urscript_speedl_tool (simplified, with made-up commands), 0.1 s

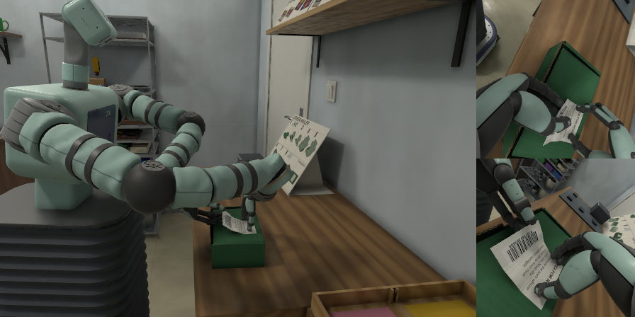R 33 396 795, -11 99 1, -18 -3 98, 43, tips 13 11 105, 18 68 106, 3 67 105. L -41 370 798, 98 17 9, 19 -85 -49, 17, tips 13 -25 104, 17 -54 105, 3 -54 105. Camera 1276, 0 27 96, 100 -2 0

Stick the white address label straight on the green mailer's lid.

right: speedl(in_tool([0.000, 0.000, 0.000, 0.00, 0.00, 0.00]), a=5)
right: rq_move(109)
right: set_thumb([0.000, 0.000, 0.000])
right: set_index([0.000, 0.000, 0.000])
right: set_middle([0.000, 0.000, 0.000])
left: speedl(in_tool([0.000, 0.000, 0.000, 0.00, 0.00, 0.00]), a=5)
left: rq_move(202)
left: set_thumb([0.000, 0.000, 0.000])
left: set_index([0.000, 0.000, 0.000])
left: set_middle([0.000, 0.000, 0.000])
